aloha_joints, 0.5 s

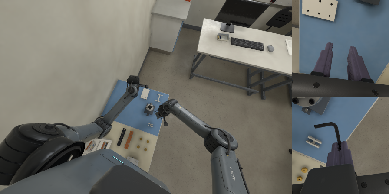R joints 55 10 -101 74 -63 -28 98, 380 -25 144, 0 0 -100, 79 -61 0, 5. L joints 4 4 -9 94 31 -98 81, 450 246 222, 0 0 -100, -98 -22 0, 30. Torso joints 726. Base. Camera 207 25 1011, 29 16 -94, 47 -88 0
[0.077, 0.066, -0.165, 1.635, 0.548, -1.718, 1.407, 0.32, 0.964, 0.181, -1.765, 1.290, -1.097, -0.489, 1.709, 0.05, 0.726, 0.000, 0.000, 0.000]

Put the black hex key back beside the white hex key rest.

[0.077, 0.069, -0.167, 1.646, 0.534, -1.730, 1.423, 0.32, 0.970, 0.184, -1.762, 1.305, -1.106, -0.490, 1.720, 0.00, 0.677, 0.000, 0.000, 0.000]
